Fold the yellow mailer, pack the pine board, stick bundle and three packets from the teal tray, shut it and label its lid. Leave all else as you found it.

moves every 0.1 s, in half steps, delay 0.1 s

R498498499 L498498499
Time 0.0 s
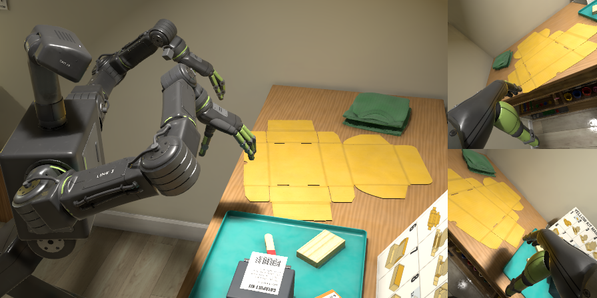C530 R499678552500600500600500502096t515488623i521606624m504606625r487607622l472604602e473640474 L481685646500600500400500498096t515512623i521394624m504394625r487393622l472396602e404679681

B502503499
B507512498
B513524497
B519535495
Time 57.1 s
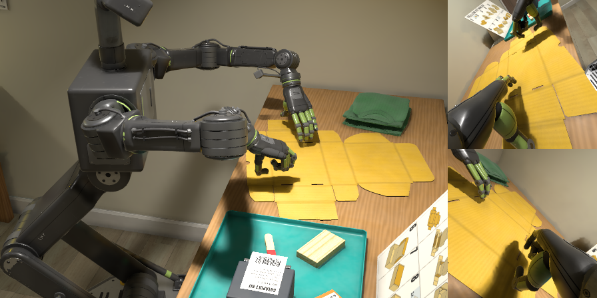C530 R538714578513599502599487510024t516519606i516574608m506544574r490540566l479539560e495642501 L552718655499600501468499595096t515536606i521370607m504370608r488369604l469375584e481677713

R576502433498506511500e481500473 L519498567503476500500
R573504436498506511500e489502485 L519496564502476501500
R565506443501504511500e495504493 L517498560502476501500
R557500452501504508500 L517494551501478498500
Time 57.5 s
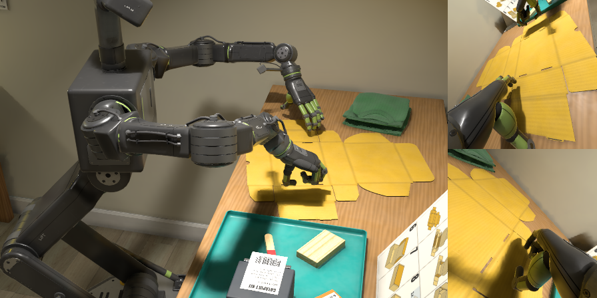C530 R554715563503600501600496506024t516519606i516574608m506544574r490540566l479539560e492642497 L557718670498600501450498587096t515536606i521370607m504370608r488369604l469375584e478676716

R547504458498504509500 L512496542501480498500
R539506465499504510500 L507498535501480498500
R529506472501504508500 L505498525502482501500
R518506479499504507500 L504496517502484501500
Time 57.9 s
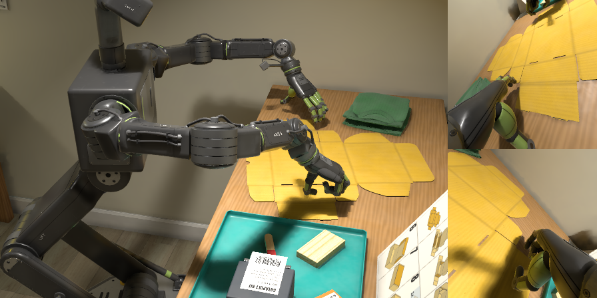C530 R564716555496600501600504503024t516519606i516574608m506544574r490540566l479539560e493643498 L560718679498600501437498578096t515536606i521370607m504370608r488369604l469375584e475675718

R512506486498504506500 L502496510501486498500
R508504491498504506500 L500498506501488498500
R502506494499502504500 L499508502
R501512496500502503500 L497518497500498500500
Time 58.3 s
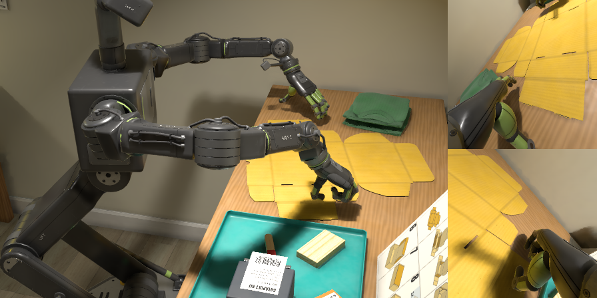C530 R567718552490600500600510500024t516519606i516574608m506544574r490540566l479539560e495644500 L561718682498600502430497571096t515536606i521370607m504370608r488369604l469375584e474675719

R500522497 L497526497
R497528497e506510505 L498526499
R497520497 L498514499
hold
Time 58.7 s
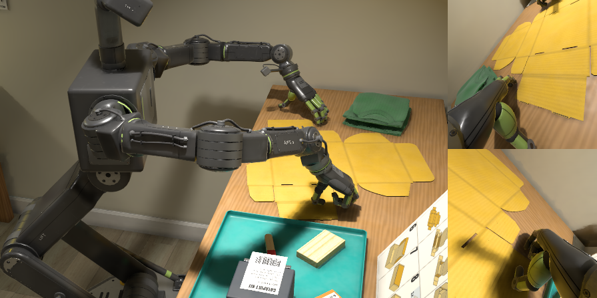C530 R567723552489599500599511500024t516519606i516574608m506544574r490540566l479539560e496646501 L561724682498600502430498571096t515536606i521370607m504370608r488369604l469375584e474676718

L497500497
Lm501500500
hold
R493498499 L496500499
R490498499 L494500498
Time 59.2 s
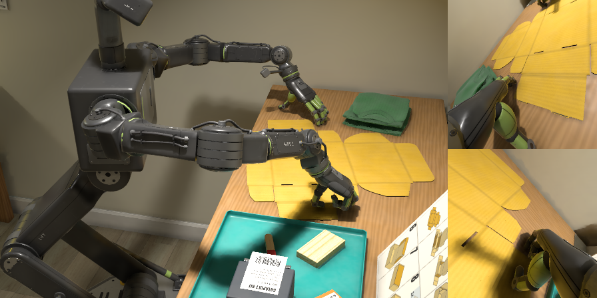C530 R567724552490599500599510500024t516519606i516574608m506544574r490540566l479539560e496646501 L561724682498600501429498571096t515536606i521370607m504369607r488369604l469375584e473676719

R487500497 L491498498
R484500497 L489498498m501501501
R481498497 L489500498
R480498499 L487500500m501502502
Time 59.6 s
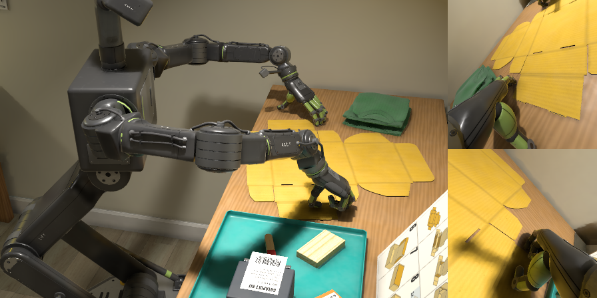C530 R564724552490599500599510500025t516519606i516575608m506544574r490540566l479539560e494646499 L559724682498600501429498571096t515536606i521370607m504368607r488369604l469375584e472676719

R477500499 L486500498
R474500499 L484500500
R473498498 L483498498m501504502
R472498499 L483498498
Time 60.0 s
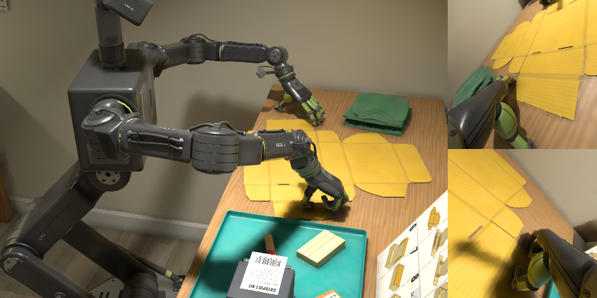C530 R559724552490599500599510500025t516519606i516575607m506544574r490540566l479539560e492646496 L556724682499600501429498571096t515536606i521370607m504367607r488369604l469375584e469675721

R473498501i500499500 L483498498m500504502
R473498501e492492493 L482500500m500504502
R472498499e492492493 L482500500
R472498499e492496491 L482498500
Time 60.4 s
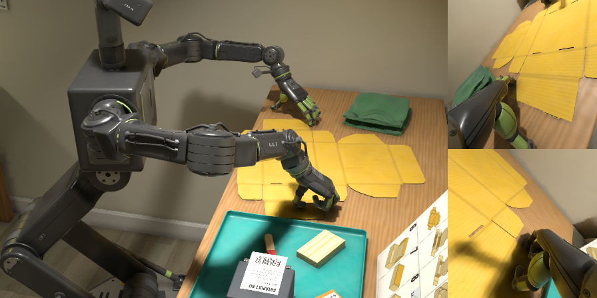C530 R553724552490599500599510500024t516519606i516575607m506544574r490540566l479539560e490644494 L553724682499600501429498571096t515536606i521370607m504369608r488369604l469375584e466675723

R473498501 L482498500
R474498499 L484500500m501503502
R476498500 L486500498
R477500502 L486500498i501501501m501502502
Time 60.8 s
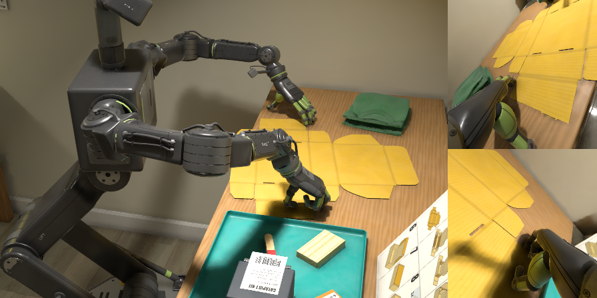C530 R548724552490599500599510500024t516519606i516574608m506544574r490540566l479539560e489644492 L550724682499600501429498571096t515536606i521369606m504370608r488369604l469375584e464674724

R482500500 L489502498
R484500500 L490502499i501502501
R484500500 L490502499
R484500500 L490500499i500502501
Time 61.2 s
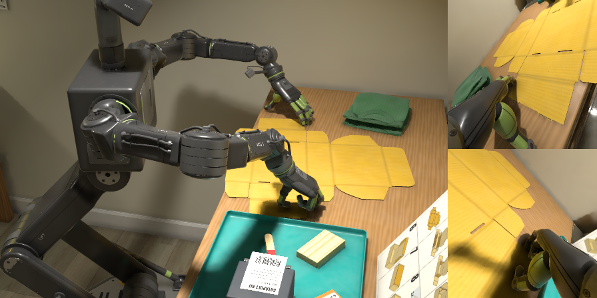C530 R544724553490599500599510500024t516519606i516574607m506544574r490540566l479539560e488644491 L548724682499600501429499571096t515536606i521370607m504369608r488369604l469375584e462673725

hold
Lm501503501
R498498499
hold
R498494499i500501500 L496498499
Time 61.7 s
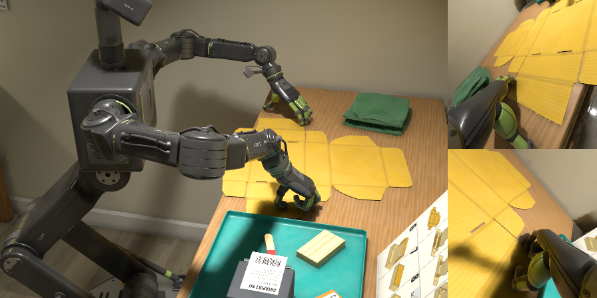C530 R543724553490599500599510500024t516519606i516574607m506544574r490540566l479539560e487644491 L547724682499600501429498571096t515536606i521370607m504370608r488369604l469375584e462673725

R498480499 L497486500
R501466498 L500472500
R501468498e494480500 L501468498m499500500
R500476500501500498500i500499500 L500474494500504500500i500499500m499498499
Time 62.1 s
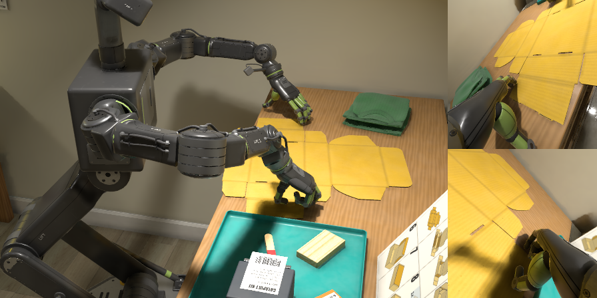C530 R544719553490599500599510500025t516519606i516575607m506544574r490540566l479539560e486641490 L547720682498600502430497571096t515536606i521371607m505372609r488369604l469375584e462672725

R495488503501498496500 L499482492500510500500
R492494506501498493500 L498492490500516500500m500498499
R484496515501498490500 L497496482500518500500e514498493
R475496526501498490500 L497496473500522500500
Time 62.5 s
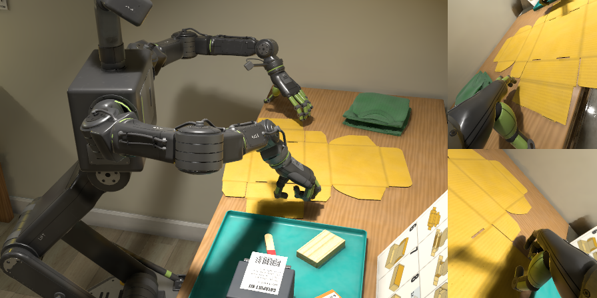C530 R542717555495600500600505501024t516519606i516574607m506544574r490540566l479539560e486641490 L547718680498600502438497578096t515536606i521370607m504370608r488369604l469375584e464672724

R467498535499498489500 L494496461500524500500
R459500544499498489500 L493498449500526500500
R450500555500498487500 L493496438498528499500
R441500565500498487500 L490496428498530499500
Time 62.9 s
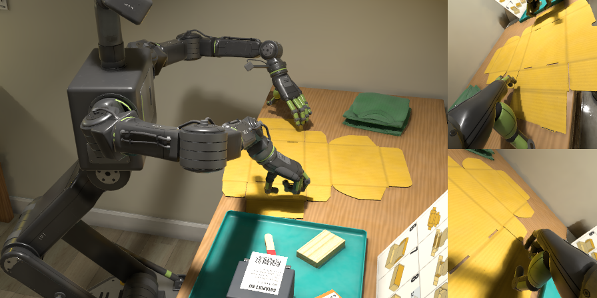C530 R534717565504600500600496502024t516519606i516574607m506544574r490540566l479539560e490642494 L546718669499600502455498589096t515536606i521370607m504370608r488369604l469375584e470674721

R436500574500498487500e543504563 L489498421500530500500
R432500579502498486500e550504580 L488500419500530500500e543512471
R432498579500498487500e549508593 L488498419500530500500e543506468
R433496577500498487500e546512603 L490496423498530499500
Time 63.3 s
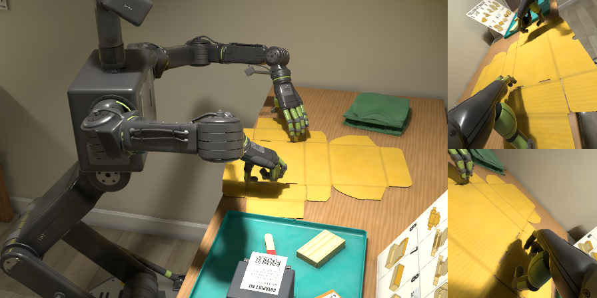C530 R522717580513599501599487504024t516519606i516574607m506544574r490540566l479539560e500643511 L544718654499600502474498596096t515536606i521370607m504370608r488369604l469375584e479677715

R436500571500498487500e539516608 L489500433498530499500
R441498565502496489500e529518604 L489498446500528500500
R450498558501496490500e520518594 L493496457500524500500
R460500550501498490500e511520589 L495498466500522500500
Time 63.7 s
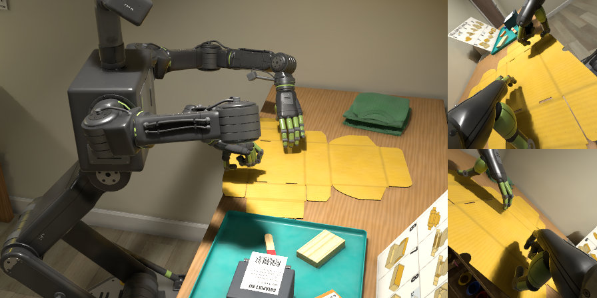C530 R509717596522597502597478506024t516519606i516574607m506544574r490540566l479539560e507647534 L542718640500600502496498600096t515536606i521370607m504370608r488369604l469375584e486678708

R465508544500500487500 L494498479500520500500
R467514538500500484500e504544575 L498498487498518499500
R475520526500500484500e502558552 L497508495500512500500
R487522512501500490500e500560524 L497516497
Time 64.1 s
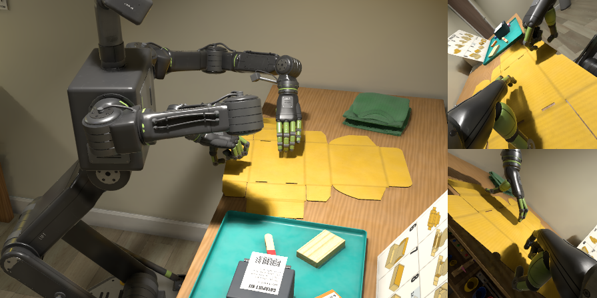C530 R502719606532595502595468506024t516519606i516574607m506544574r490540566l479539560e508656550 L542719637500600501510499599096t515536606i521370607m504370608r488369604l469375584e489680704

R497528503501500496500e499554502 L500524497500500500500
R501530498e499550489 L498530496
R503516497e498530490 L500516497
R500506497
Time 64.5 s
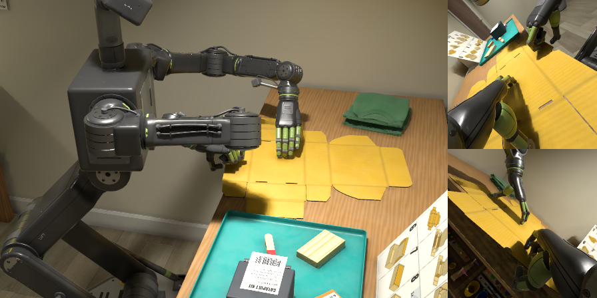C530 R502725607535594502593465506024t516519606i516574607m506544574r490540566l479539560e508666549 L542724636500600501511499599096t515536606i521370607m504369607r488369604l469375584e489681704

hold
hold
R503498497 Lm500502502
R510500495e499508486
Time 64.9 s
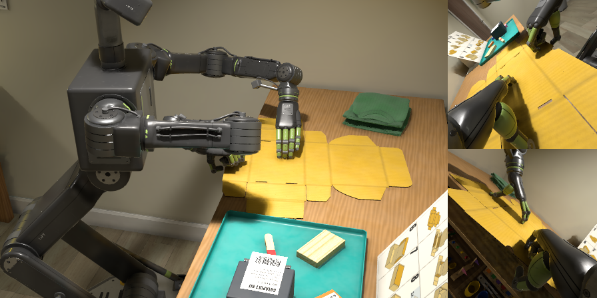C530 R502725607535594502593465506024t516519606i516574607m506544574r490540566l479539560e508666549 L542724636500600500511500599096t515536606i521370607m504369607r488369604l469375584e489682704

R512500495e500506484
R514498496e500500487
R515494497
R515490497500500503500 Lm500502502
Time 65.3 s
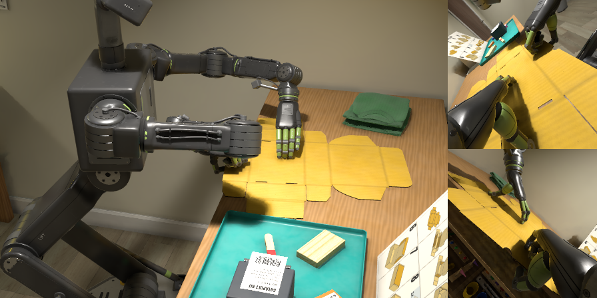C530 R506725606535594502593465506024t516519606i516574607m506544574r490540566l479539560e508666545 L542724636500600500511500599096t515536606i521370607m504369608r488369604l469375584e489682704

R511484496499502507500 Lm500503502
R507476495499506510500
R505470497501506511500
R508468497501506511500
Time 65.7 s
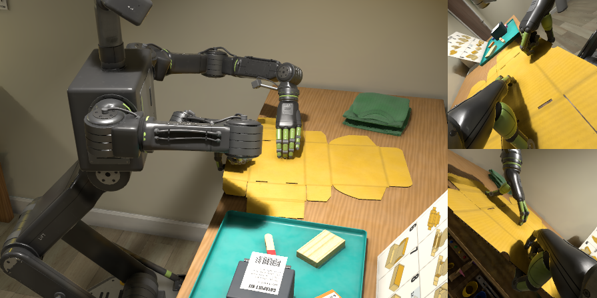C530 R508721606528596501596472503025t516518607i516574607m506544574r490540566l479539560e508664541 L542724636500600499511501599096t515537606i521370607m504369607r488369604l469375584e489682704

R511468496500506513500
R517468496500508516500t501501499e500476482 Lm500504503
R522468496501508517500t501502499 L494510500
R527468497501508517500 Li500501500m501504503
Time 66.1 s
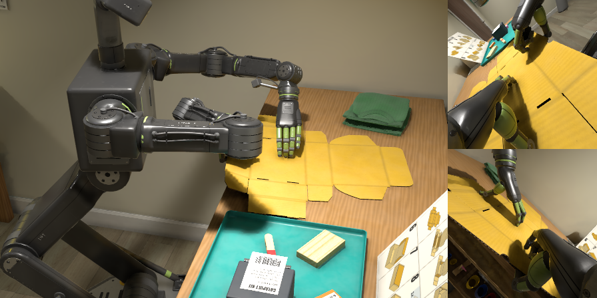C530 R510715605518598499598482498026t517518607i516574607m506544574r490540566l479539560e508660537 L542723636501600499510501599096t515537606i520370607m502368607r488369604l469375584e489682704

R530472496503508515500 Li501501500
R532476496501508514500t501503498 Lm503505503
R532482496501508514500
R532488496501508514500t501504498 Lm504505504
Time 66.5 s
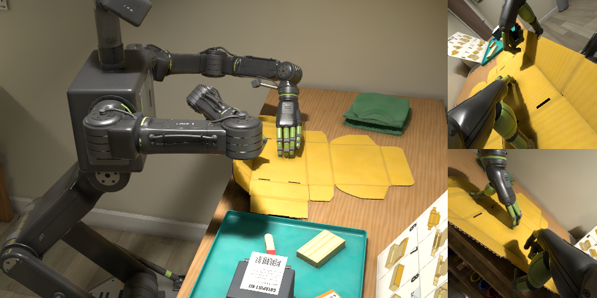C530 R516711604506600499600494493025t517518607i516574607m506544574r490540566l479539560e508658532 L542723636501600499510501599096t515537606i521370607m502369607r488369604l469375584e489682704

R532492496501506514500t501503498
R530496496502504513500 Lm505506504
R527498497502502513500 Lt501499501
R524500497501500511500t501502499
